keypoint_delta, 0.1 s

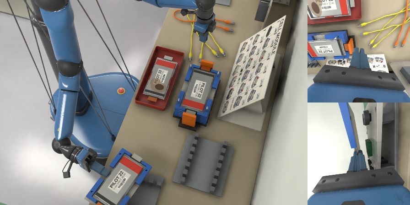R -205 1581 567, 84 -1 -55, 1 100 -1, 2. L 189 1482 1131, 5 100 -3, 56 0 83, 4. Base. Camera 1677, -1 87 48, 100 2 0

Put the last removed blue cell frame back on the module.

R525476493503500505504491505 L500500501502500504497500496 B500500500
